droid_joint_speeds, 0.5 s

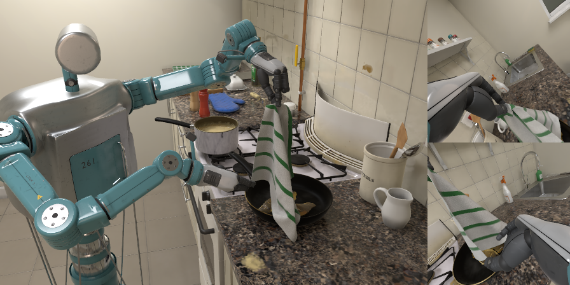R joints 73 15 -67 94 -150 50 -65, 586 117 1055, 12 88 -45, 98 -18 -9, 30, tips 15 15 125, 16 76 126, 6 44 74. L joints 110 38 -63 79 71 -74 23, 644 200 1261, 29 -9 -95, -90 30 -31, 0, tips 14 -37 124, 17 -49 125, 7 -45 63. Torso joints 290. Camera 1048 -701 1592, -51 75 -41, 84 55 -3

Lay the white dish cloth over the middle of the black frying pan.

[-0.01, -0.19, -0.03, -0.22, -0.07, -0.10, 0.01, 0.72, 0.000, 0.002, 0.000, 0.000, 0.001, 0.000, -0.001, 0.000, 0.000, 0.00, 0.00, 0.00, 0.00, 0.00, 0.00, 0.00, 1.00, 0.000, 0.000, 0.000, 0.000, 0.000, 0.000, 0.000, 0.000, 0.000, 0.000]
